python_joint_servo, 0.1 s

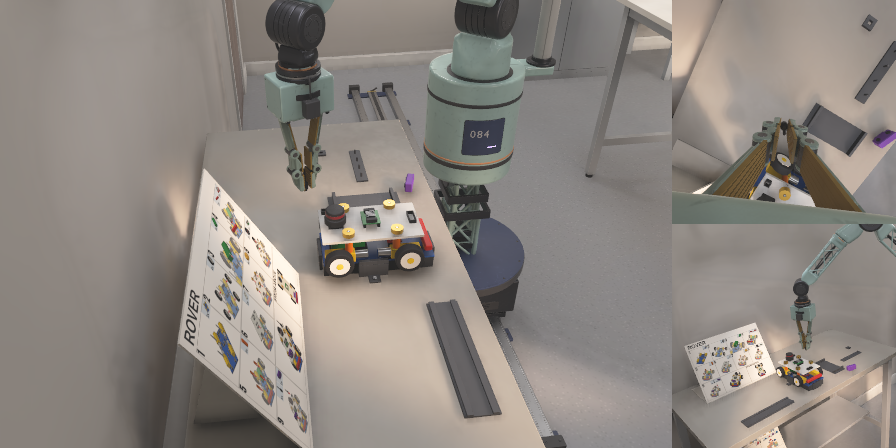R joints 44 39 98 -1 43 113, 594 -559 108, -1 -1 -100, -40 92 0, 13. Torso joints 104. Base. Camera 1745 -578 798, -81 6 -58, 9 100 -3
arm.servo_j([0.776, 0.678, 1.712, -0.018, 0.756, 1.971])
arm.gripper.move(0.013)
torso.move(0.104)
base.move(0.000, 0.000, 0.000)

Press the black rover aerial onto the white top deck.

arm.servo_j([0.727, 0.687, 1.634, -0.006, 0.822, 2.168])
arm.gripper.move(0.000)
